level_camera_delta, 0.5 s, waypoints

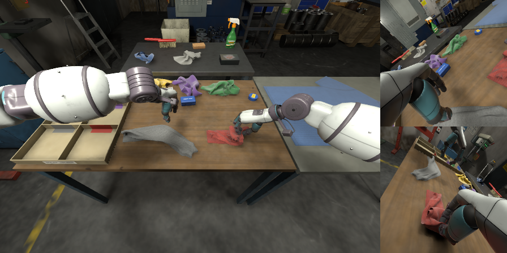R 257 555 424, -2 100 8, -88 -6 47, 1, tips 22 50 151, 29 71 153, 6 72 153. L -90 472 466, 0 100 -1, -29 -1 -96, 44, tips 22 -25 154, 30 -90 155, 6 -90 155. Base. Head 0 50. Camera 1407, 0 77 64, 100 0 0

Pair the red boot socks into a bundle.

R479466501499500477499t502520492i500484495m500493497 L500500500500500500499t500500500i500500500m500500500 B500500500 E499500
